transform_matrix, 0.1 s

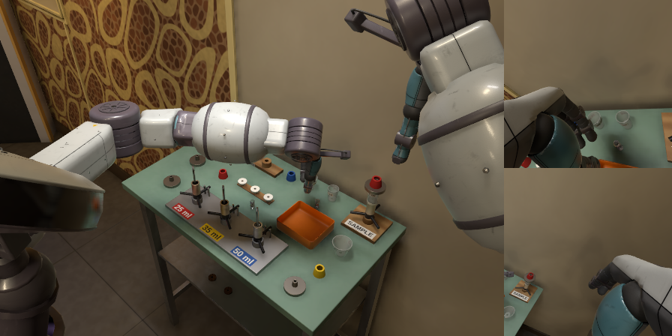R 679 -143 544, 0 0 -100, 100 0 0, 119, tips 21 -13 152, 30 130 154, 6 130 155. L 829 216 125, -2 -1 -100, -74 -67 2, 23, tips 22 -36 153, 34 -79 155, 9 -80 154. Base. Camera 120 -386 934, 50 59 -63, 75 -66 -2
right matrix: 0.001 1.000 -0.002 0.679 1.000 -0.001 -0.001 -0.143 -0.001 -0.002 -1.000 0.544; gripper: 0.119; thumb: 0.021 -0.013 0.152; index: 0.030 0.130 0.154; middle: 0.006 0.130 0.155
left matrix: 0.669 -0.743 -0.017 0.829 -0.744 -0.669 -0.006 0.216 -0.007 0.016 -1.000 0.125; gripper: 0.023; thumb: 0.022 -0.036 0.153; index: 0.034 -0.079 0.155; middle: 0.009 -0.080 0.154
base: 0.000 0.000 0.000

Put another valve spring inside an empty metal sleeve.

right matrix: 0.001 1.000 -0.002 0.678 1.000 -0.001 0.000 -0.143 0.000 -0.002 -1.000 0.544
left matrix: 0.749 -0.663 -0.001 0.858 -0.663 -0.749 0.005 0.216 -0.004 -0.003 -1.000 0.100
